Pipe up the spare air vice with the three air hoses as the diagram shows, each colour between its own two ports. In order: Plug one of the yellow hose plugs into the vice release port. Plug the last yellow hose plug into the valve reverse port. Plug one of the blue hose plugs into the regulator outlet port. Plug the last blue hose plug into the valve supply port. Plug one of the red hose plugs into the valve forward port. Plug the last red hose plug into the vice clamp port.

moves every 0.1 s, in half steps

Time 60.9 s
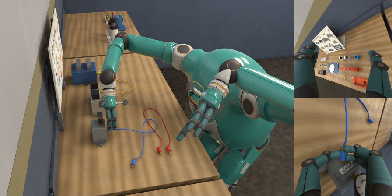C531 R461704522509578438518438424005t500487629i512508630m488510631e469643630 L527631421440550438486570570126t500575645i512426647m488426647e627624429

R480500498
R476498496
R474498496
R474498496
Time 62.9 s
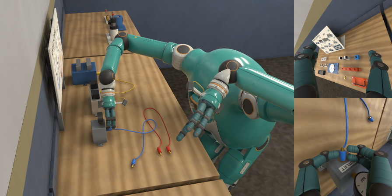C531 R460704522508578438519438424020t500481630i512518630m488518631e469643631 L527631421440550438486570570126t500575645i512426647m488426647e627624429

Rt500496500i500504500m500504500
Rt500499500i500501500m500501500
R500498502t500501500
R507482511500500502500
R520462518501498506500
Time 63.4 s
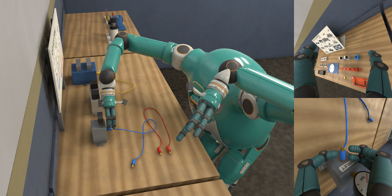C531 R460703523508578438519438424023t500479629i512520630m488520631e470642632 L527631421440550438486570570126t500575645i512426647m488426647e627624429

R545454508498488524500
R567460490498478544500
R573476469501470556500e493472469
R566494452503468558500e478486438
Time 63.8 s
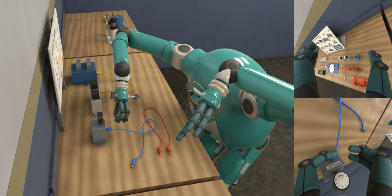C531 R470695523497578438541444428023t500479629i512520630m488520631e471637631 L527631421440550438486570570126t500575645i512426647m488426647e627624429

R553500439505466556500e472500414
R540500432509462551500e475500400
R529504427518458546500e481490387
R519500422528456540500e493472380
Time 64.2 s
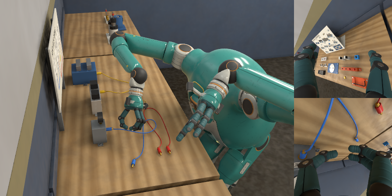C531 R481695507481578440580476444023t500479629i512520630m488520631e465636611 L527631421440550438486570570126t500575645i512426647m488426647e627624429

R509500425540458524500
R501502430549462511500
R498500436554466499500
R499502442558470493500
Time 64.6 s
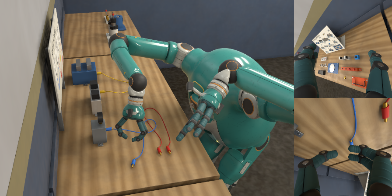C531 R482695492487593465594501467023t500479629i512520630m488520631e468629583 L527631421440550438486570570126t500575645i512426647m488426647e628624429

R503506443553472489500
R507514443545472488500
R511524449531478489500
R514530458518486494500
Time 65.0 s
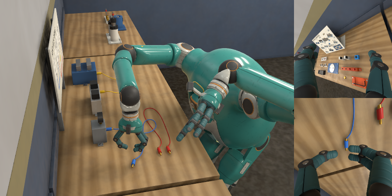C531 R484698483498600495599501485023t500479629i512520630m488520631e478633558 L527631421440550438486570570126t500575645i512426647m488426647e628624429

R510520475506492499500
hold
R498500498
hold
